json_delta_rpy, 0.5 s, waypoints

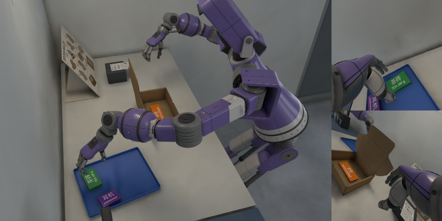R 501 -303 204, 12 12 -98, 69 70 18, 55, tips 15 12 125, 21 82 125, 4 82 125, -12 82 122. L 676 363 104, 0 -1 -100, -81 -59 0, 68, tips 15 -5 125, 21 -89 126, 4 -88 125, -13 -89 121. Base. Camera 326 1160 1063, 6 -77 -64, -100 -7 0

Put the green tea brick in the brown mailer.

{"right": {"position": {"x": 0.0, "y": 0.0, "z": -0.1}, "index": {"index_x": 0.0, "index_y": -0.6, "index_z": 0.2}, "middle": {"middle_x": 0.0, "middle_y": -0.2, "middle_z": 0.2}, "ring": {"ring_x": 0.0, "ring_y": 0.4, "ring_z": 0.0}}, "left": {"position": {"x": 19.2, "y": 2.2, "z": -71.0}, "rotation": {"roll": 0.0, "pitch": 0.1, "yaw": 0.5}, "thumb": {"thumb_x": -0.3, "thumb_y": 0.6, "thumb_z": 0.0}, "index": {"index_x": 0.0, "index_y": -0.1, "index_z": 0.0}, "middle": {"middle_x": 0.0, "middle_y": 0.6, "middle_z": 0.0}, "ring": {"ring_x": 0.0, "ring_y": 0.1, "ring_z": -0.1}}, "base": {"forward": -0.1, "left": -0.2, "turn_left": 0.0}}
